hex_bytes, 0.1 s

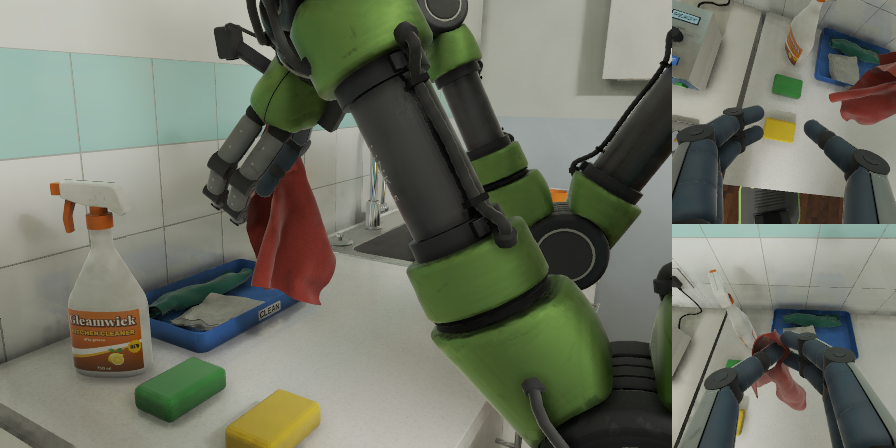R -66 40 739, -71 62 34, 40 -4 92, 0, tips 0 -8 146, 12 5 148, -12 5 147. L -80 89 493, -45 82 36, 43 -16 89, 40, tips 0 29 146, 12 -28 146, -12 -28 147. Base. Camera 381, 0 24 97, 100 -1 0

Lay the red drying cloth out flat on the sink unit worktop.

7FE80A7FD800800800FFF8008008008008008008008008007FE80A7FD800800800AEC80080080080080080080080080079D7527DD
